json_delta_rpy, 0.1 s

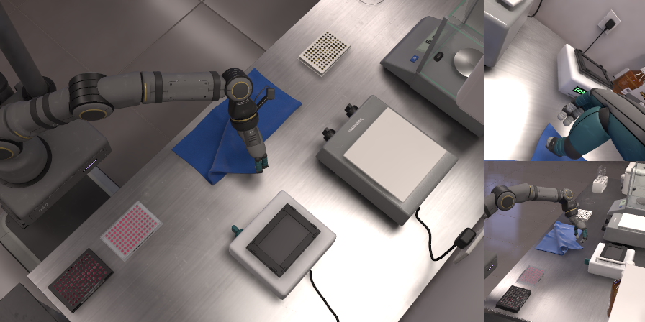R 507 391 947, 4 6 -100, 86 -52 0, 28, tips 13 19 104, 17 60 105, 3 60 105. Camera 862 -77 2295, -26 30 -92, 74 67 1

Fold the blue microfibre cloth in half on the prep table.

{"arm": {"position": {"x": 0.0, "y": 0.1, "z": -1.1}, "grip": 0.36}}
